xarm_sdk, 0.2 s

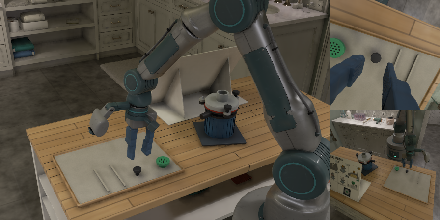R 443 293 94, -2 13 -99, -12 98 13, 38. Camera -511 624 805, 80 -37 -48, -41 -91 2
arm.set_servo_cartesian([442.7, 292.6, 94.4, 172.6, -0.3, -172.8])
arm.set_gripper_position(362)

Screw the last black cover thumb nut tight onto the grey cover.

arm.set_servo_cartesian([441.9, 293.9, 80.6, 172.1, 0.2, -172.2])
